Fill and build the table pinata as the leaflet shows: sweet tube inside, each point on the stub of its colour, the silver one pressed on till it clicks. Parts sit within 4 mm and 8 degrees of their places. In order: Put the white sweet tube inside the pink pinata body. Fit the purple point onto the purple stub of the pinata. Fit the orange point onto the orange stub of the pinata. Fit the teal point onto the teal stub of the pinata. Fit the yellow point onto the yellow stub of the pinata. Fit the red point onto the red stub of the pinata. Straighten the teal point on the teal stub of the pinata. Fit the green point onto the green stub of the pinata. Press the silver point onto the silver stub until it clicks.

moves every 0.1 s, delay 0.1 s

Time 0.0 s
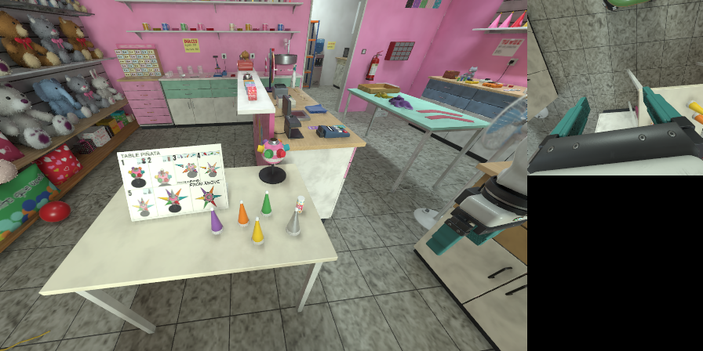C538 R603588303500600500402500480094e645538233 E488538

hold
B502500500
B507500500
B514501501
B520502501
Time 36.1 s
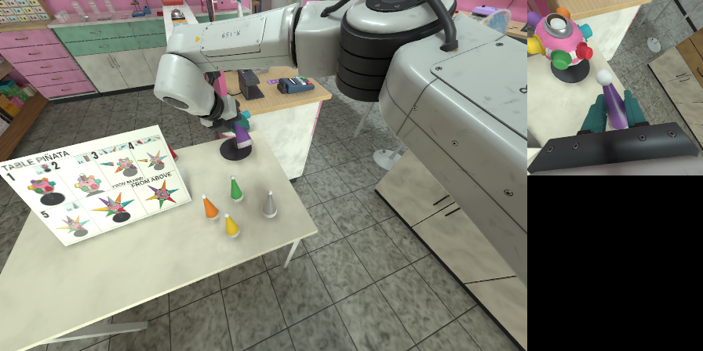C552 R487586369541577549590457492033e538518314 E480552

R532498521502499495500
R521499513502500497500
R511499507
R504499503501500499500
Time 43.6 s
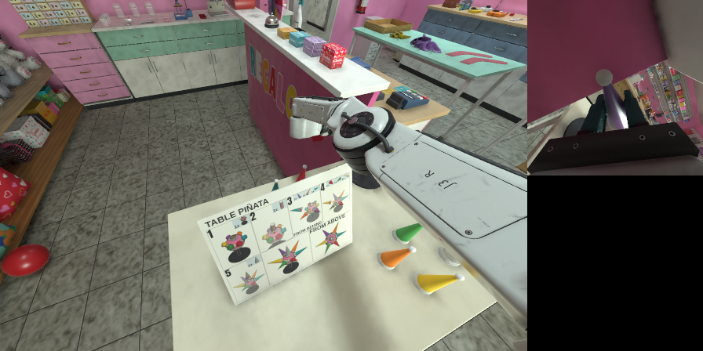C552 R590603401594510532519405475033e548554313 E480552

hold
hold
hold
R503500497500500500509
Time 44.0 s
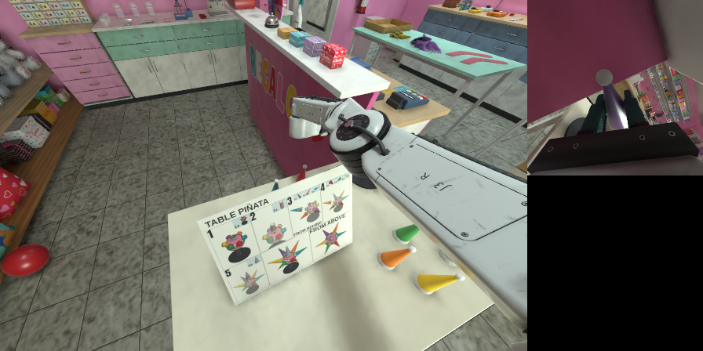C552 R589603402594510532519405475033e547555312 E480552

R506501495
R510503492
R511505489e524491504
R512504489
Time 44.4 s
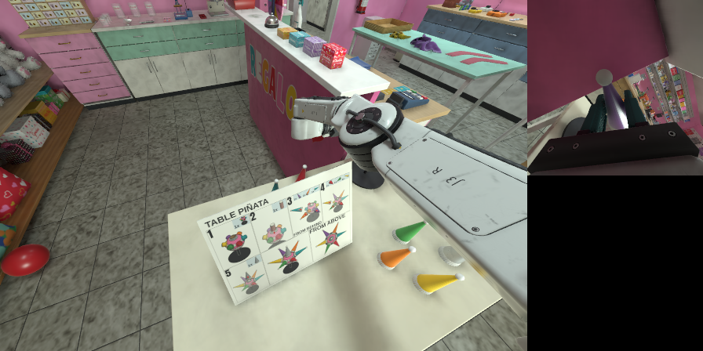C552 R591604400594510532519405475033e552551314 E480552

R511503491
R508503493500500500509
R505502495
R504502497
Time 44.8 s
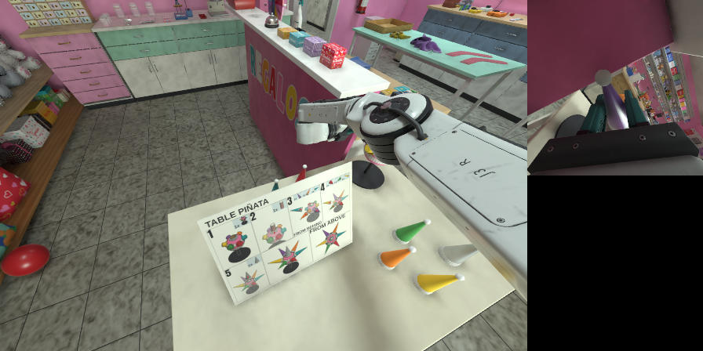C552 R595606396594510533519405475034e560548314 E480552

R503504497
R503504497
R503504497500501501509
R502504498500501501500
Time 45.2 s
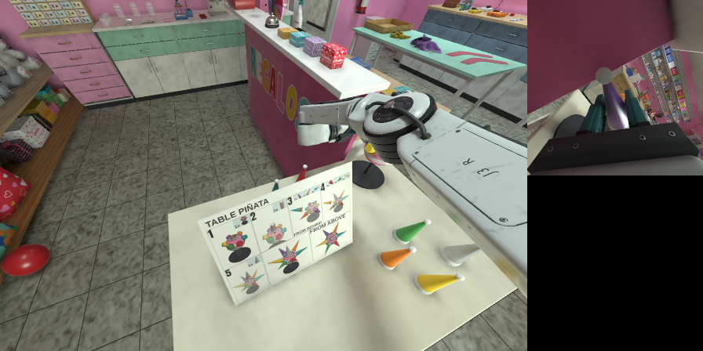C552 R596606395594509533518405475035e561548314 E480552

hold
hold
R502503499500500501517
hold
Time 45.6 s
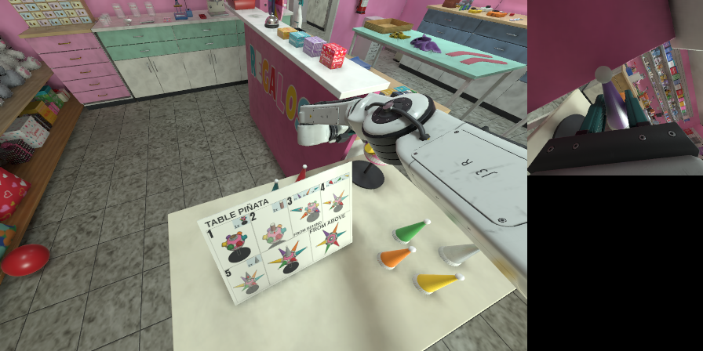C552 R596606395594509532518405474035e560549314 E480552

hold
hold
hold
hold
R497500498500500501507
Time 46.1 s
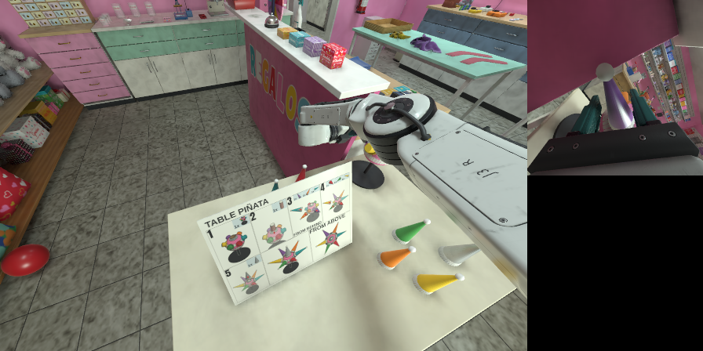C552 R597607395594510532519405474052e561549314 E480552

R493500496500500502500
R484499491501499506500
R475499486502499510500
R466496480503499513500
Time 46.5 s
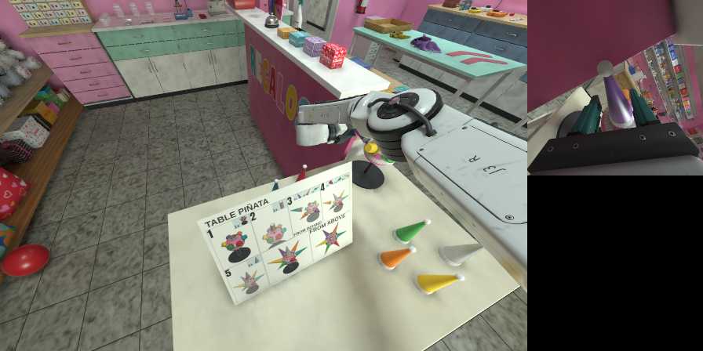C552 R593607393593514533523406474052e563545315 E480552

R459494475504499516500
R457490471504499518500
R458487470503499519500
R460483469503499519500
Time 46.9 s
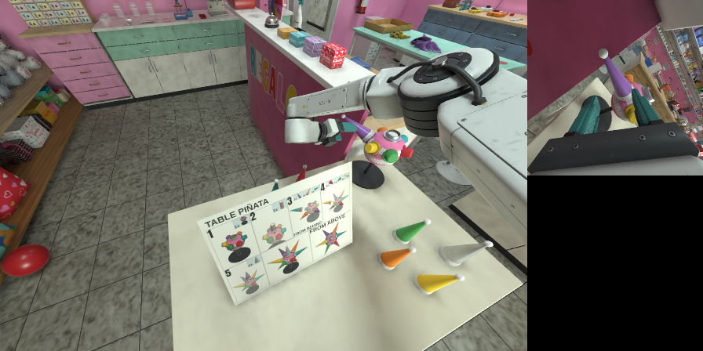C552 R577605383587532536544415470059e569532316 E480552

R460480468503499518500e520474495
R461478468502499518500
R461477468501500518500
R461477469499500518500
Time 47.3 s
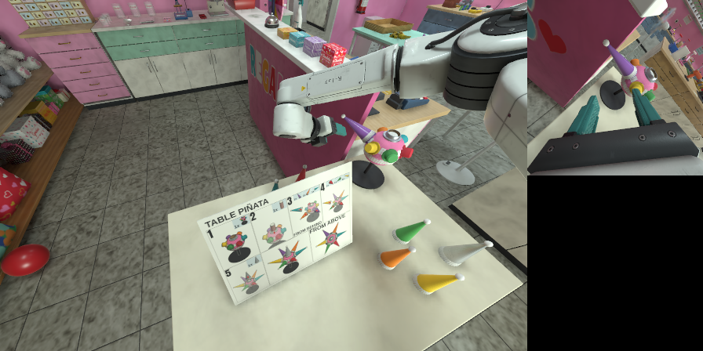C552 R560597370575553540565431468059e577520314 E480552

R460478469498500518500
R459478469496500517500
R458479469495500517500e501485497
R456480470494500516500e494482498
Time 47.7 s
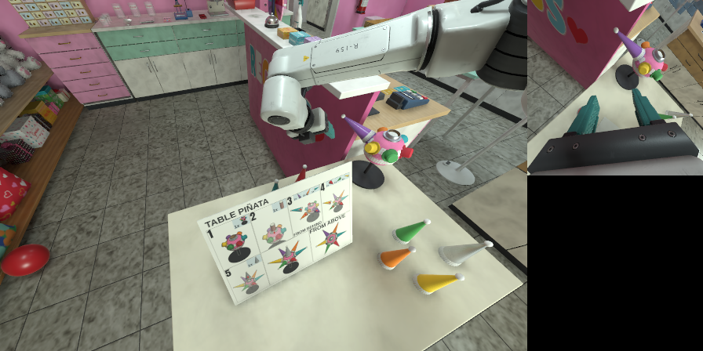C552 R541586356557573539582451471059e581511311 E480552

R453482471492501516500e492489500
R451485471490501516500
R450487472489501516500
R449489473489500515500
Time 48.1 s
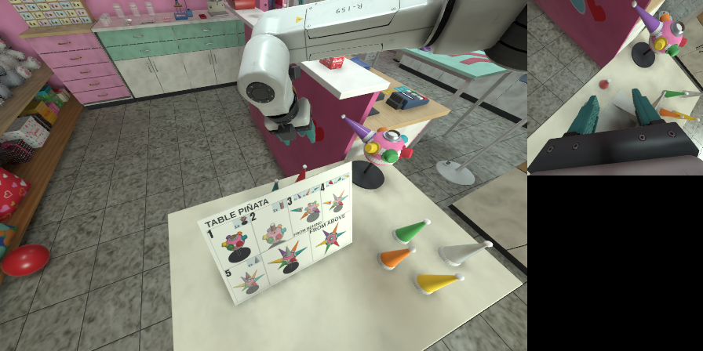C552 R524580345541586531591466474059e579509312 E480552

R450491475489500514500
R457494480490500512500
R466496484491501510500
R478498490494501506500
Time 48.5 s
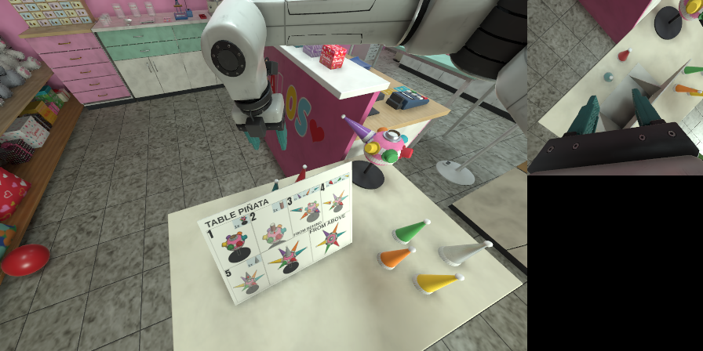C552 R503576335523596517596481478059e572512314 E480552

R488498495497500503500
R495499498
R499500499
hold
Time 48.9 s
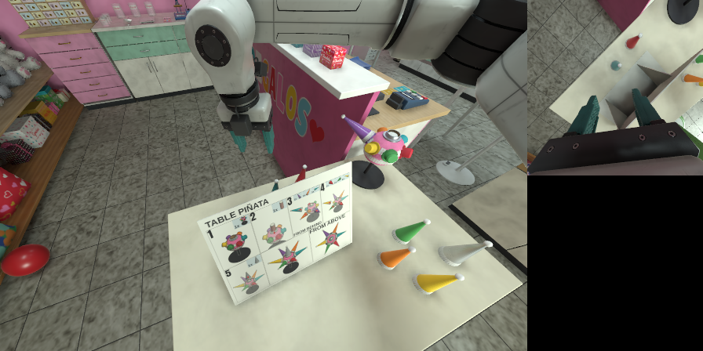C552 R497575332517598511597486479059e569514315 E480552

hold
hold
B500499500
B498495500
B495489500
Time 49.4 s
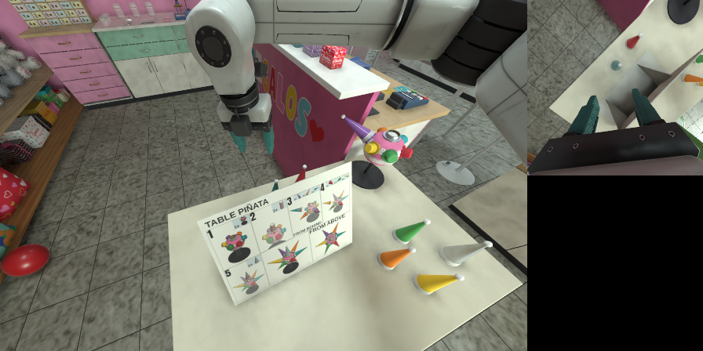C552 R497575332517598511597486479059e569514315 E480552

B492482500
B489477500
B487472500
B485466499
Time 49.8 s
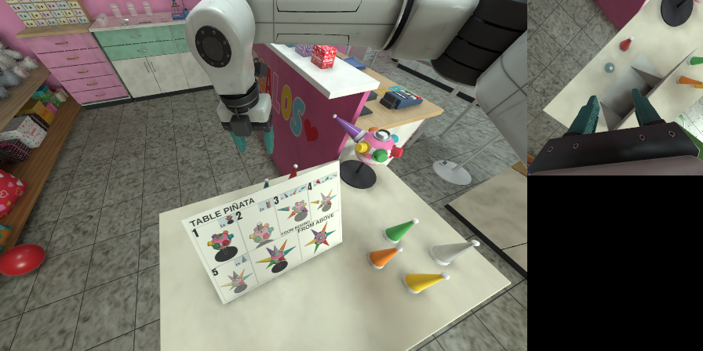C552 R497575332517598511597486478059e567514315 E480552

B484462499
B482459500
B480455500
B479452499
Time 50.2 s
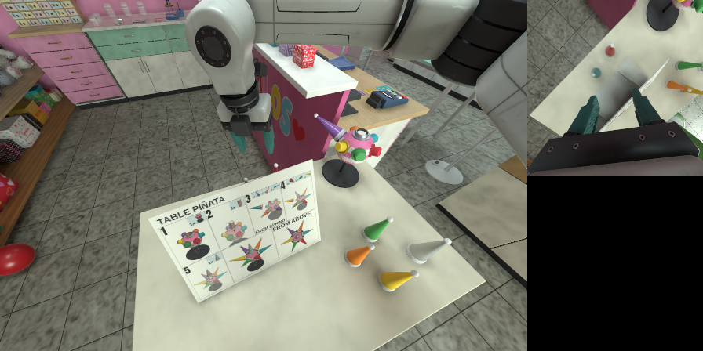C552 R497575332517598511597486479059e566514315 E480552

B478451499
B478451500
B478451500
B479451499
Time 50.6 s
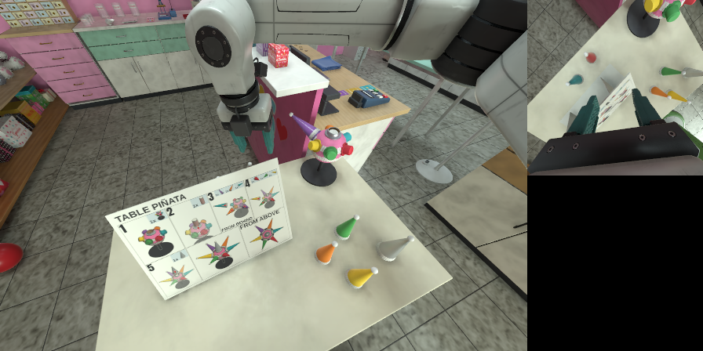C552 R497575332517598511597486479059e566514315 E480552

B479453499
B480456500
B482459500
B483462499
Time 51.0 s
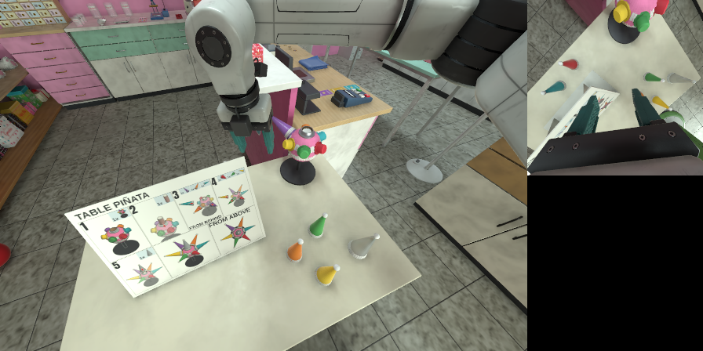C552 R497575332517598511597486479059e569514315 E480552

B485466499
B487472500
B490477500
B493482500
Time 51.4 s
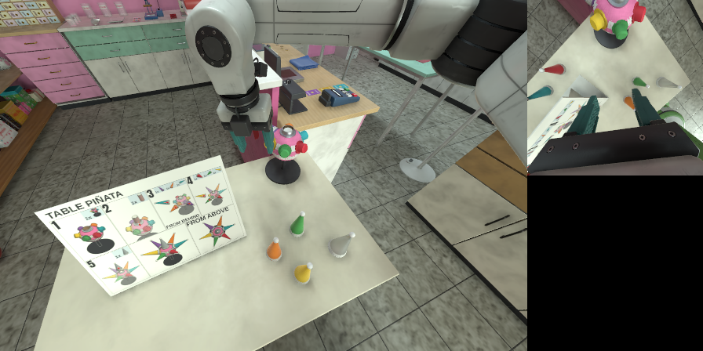C552 R497575332517598511597486479059e569514315 E480552

B495489500
B497495499
B497496500
B493492501
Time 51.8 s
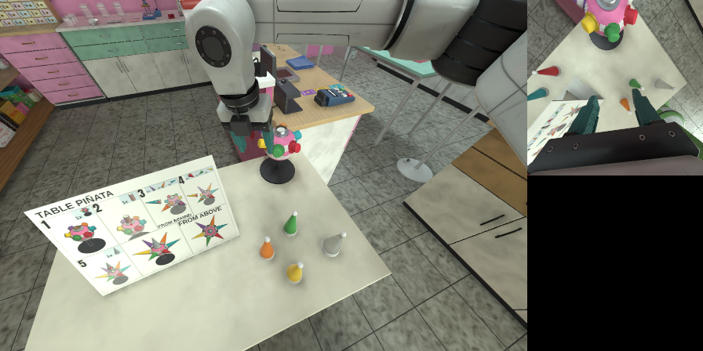C552 R497575332517598511597486479059e569514315 E480552

B486487500
B480481500
B476476501
B472471502
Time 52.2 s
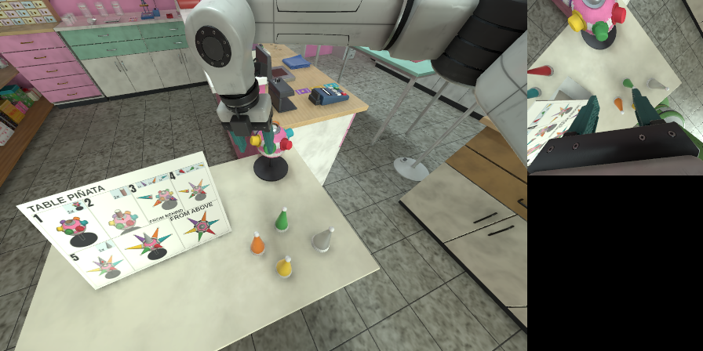C552 R497575332517598511597486479059e567514315 E480552

B468467502
B465465501
B463463501
B463463502
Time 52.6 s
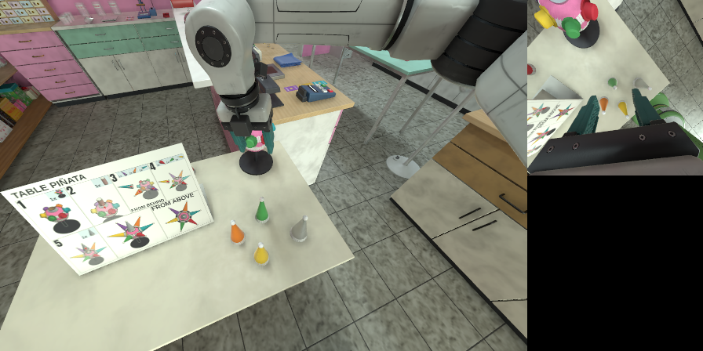C552 R497575332517598511597486478059e566514316 E480552

B464464501
B466465501
B469468501
B473473501
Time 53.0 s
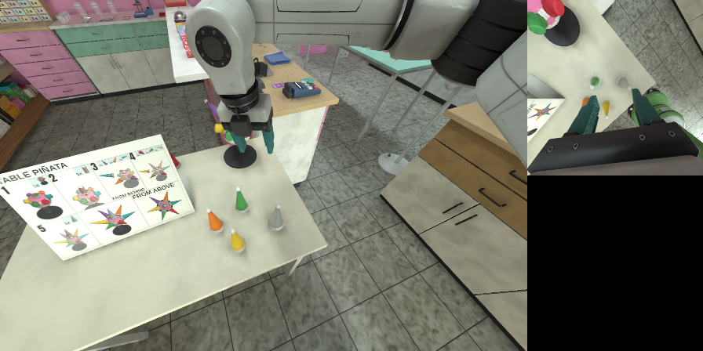C552 R497575332517598511597486479059e569514315 E480552

B479479501
B484484501
B490490500
hold
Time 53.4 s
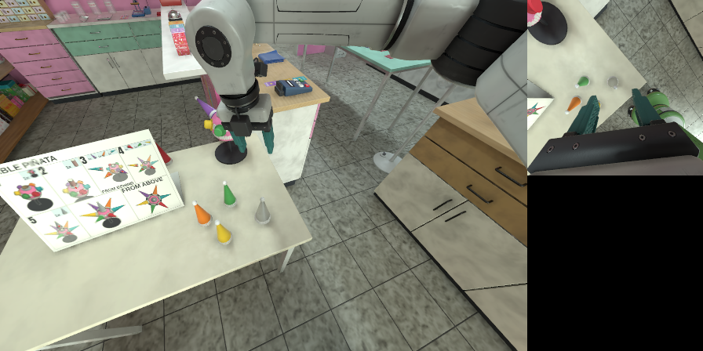C552 R497575332517598511597486479059e568514315 E480552

hold
hold
hold
hold
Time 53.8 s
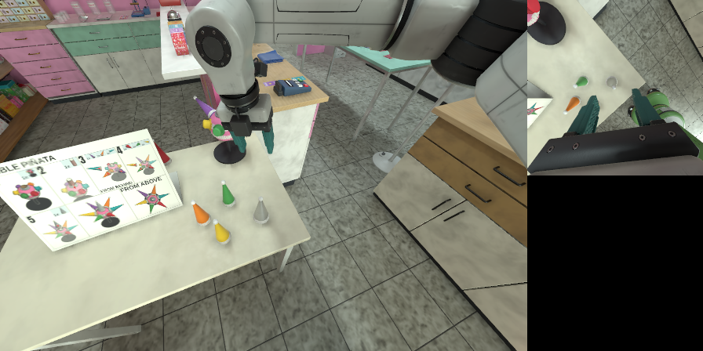C552 R497575332517598511597486479059e569514315 E480552

hold
R498501499501500500500
R494504498503500500500
R486510496506500499500
R478515493510500499500
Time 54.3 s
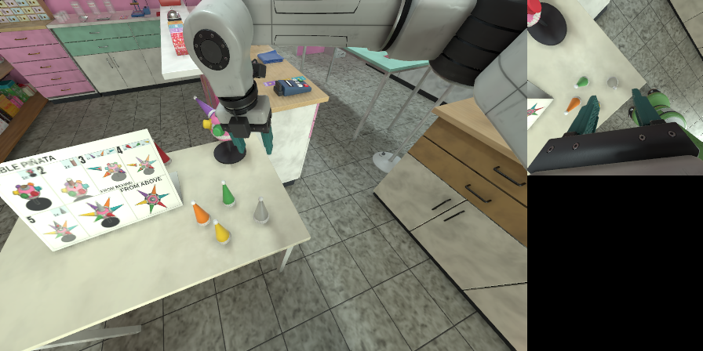C552 R495577331517598514597486478059e566515315 E480552

R469522491514499499500
R463526489517499499500
R460528488518499498500
R459528487519500498500
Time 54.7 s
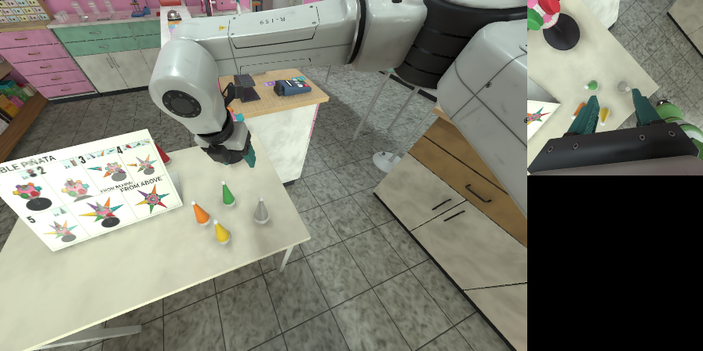C552 R484585328519593531597489476059e554516316 E480552

R459528487519500499500
R459528487519499499500
R460529487519499499500
R461530485519499498500
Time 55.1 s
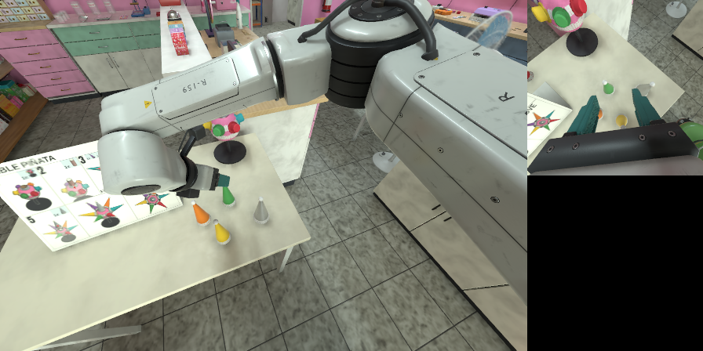C552 R466597323521581555596493474059e529521312 E480552

R466531484519498498500
R471533482519498498500
R477534481518498498500
R480534480518498497500
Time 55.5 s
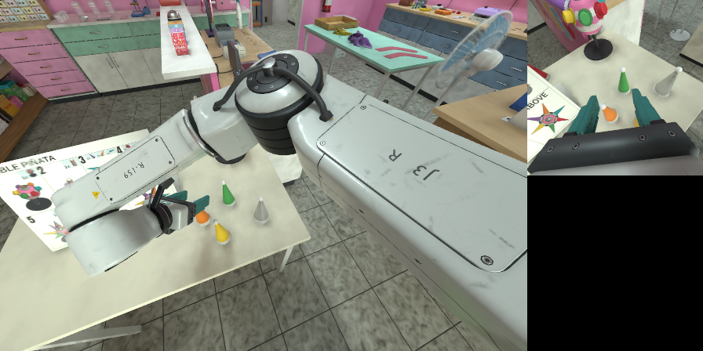C552 R450613315522559578597498475059e499536297 E480552

R484531482516498497500
R486528483514498498500
R489523486512498498500
R491519487510498498500
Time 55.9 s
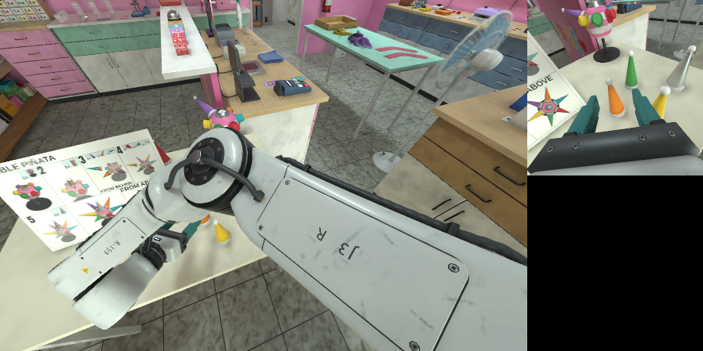C552 R444626308521540589597499477059e487549282 E480552

R494512492507499499500
R497507495504500500500
R499503498
hold
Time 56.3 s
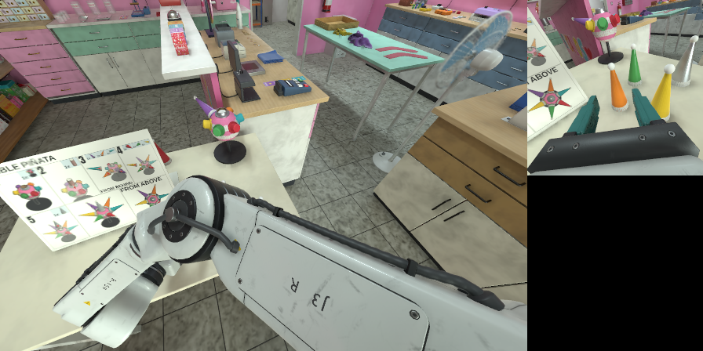C552 R441630305521531593598500478059e484554276 E480552

hold
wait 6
R501500500
hold
hold
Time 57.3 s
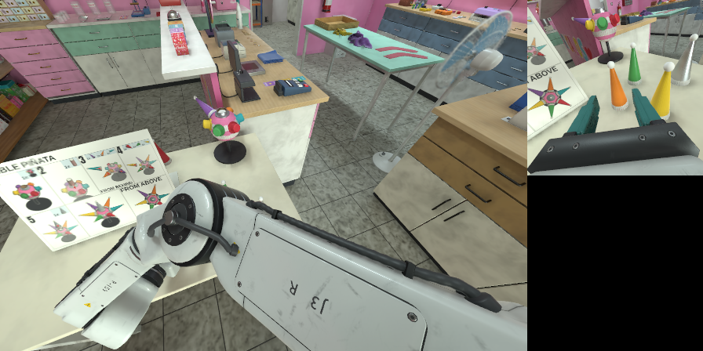C552 R441631305521531593598500478059e483555276 E480552

hold
R501501502
R502503506
R504508516
R506513524
R508516530500499500500
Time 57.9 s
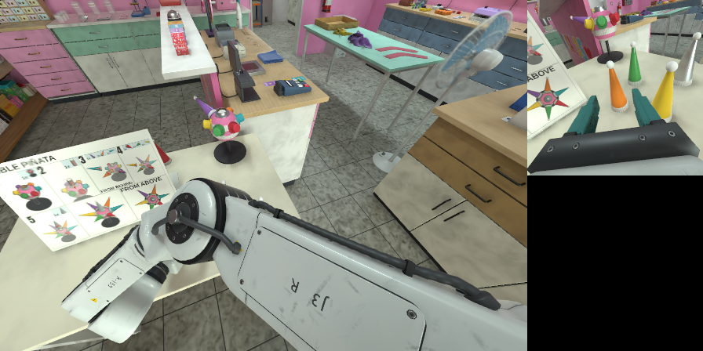C552 R442632308521531593598500478059e485556277 E480552

R508517531
R507514526
R505509519
R503505513
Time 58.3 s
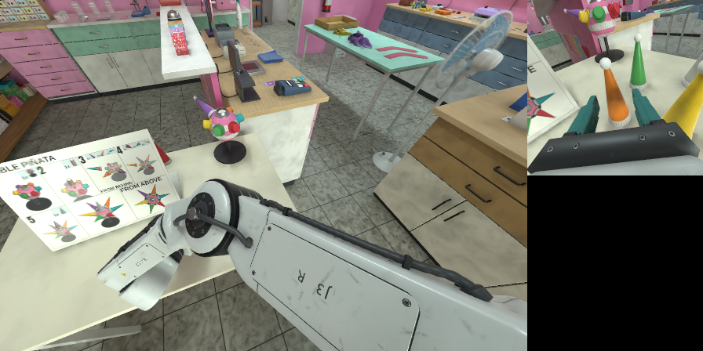C552 R446640321520531593598500479059e489560280 E480552

R502503507
R501501503
hold
hold
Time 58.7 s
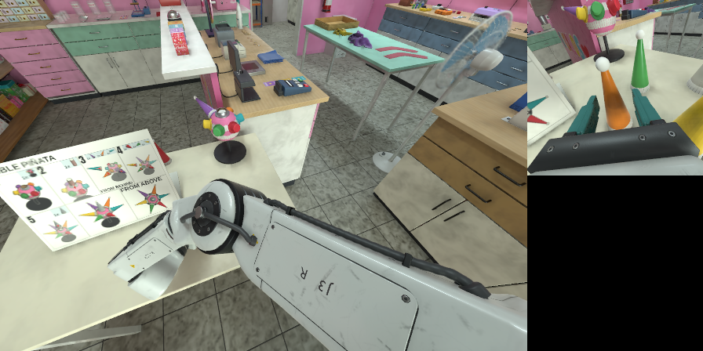C552 R446641324520531593598500479059e489561280 E480552

hold
R500499499500500500460
R500499500500500500460
R500500500500500500460
R500500500
R500500499500500500460
R500499500500500500460
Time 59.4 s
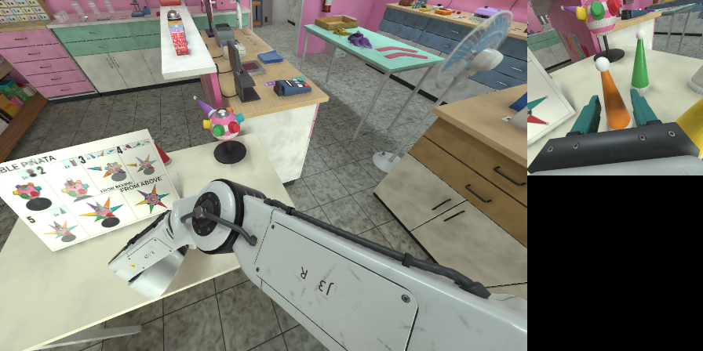C552 R446641324520531593598500479049e489561280 E480552

R500499500500500500460
hold
hold
hold
R500498499
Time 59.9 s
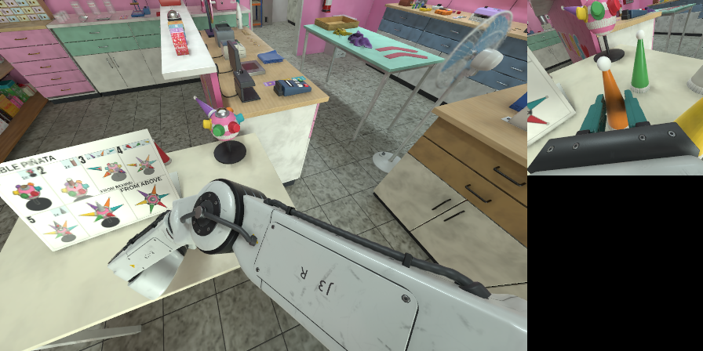C552 R446641324520531593598500479034e489561280 E480552

R499494499499500500500
R499487498496500501500
R499480497494500502500
R500471497491499504500
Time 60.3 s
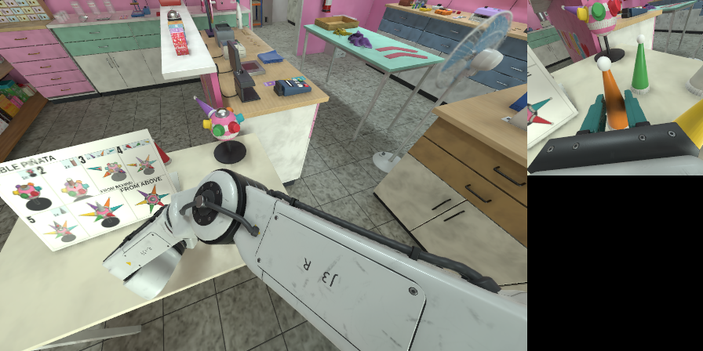C552 R446637323520535592598500479034e490558282 E480552

R502467496489499504500
R505469497490499504500
R505476498492499503500
R504484500495499502500
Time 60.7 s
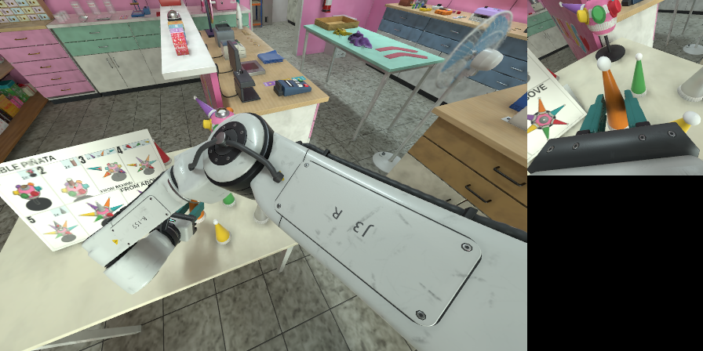C552 R447625322515548586598503481034e496544293 E480552

R503491500497500501500
hold
hold
hold
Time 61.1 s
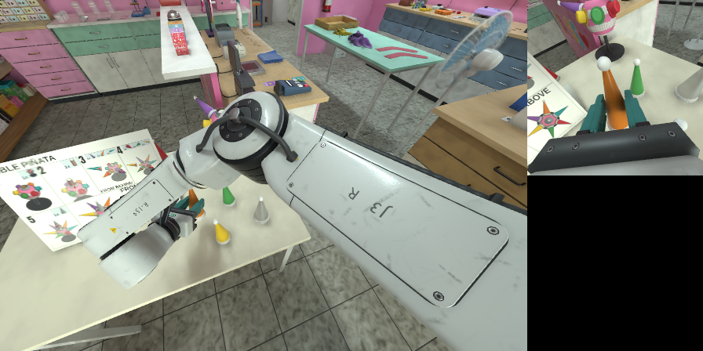C552 R448621322515552584598504481034e500539297 E480552

R501497500499499501500
R503492500497499502500
R508483501494498503500
R514475501491497505500
R524468502487496507500
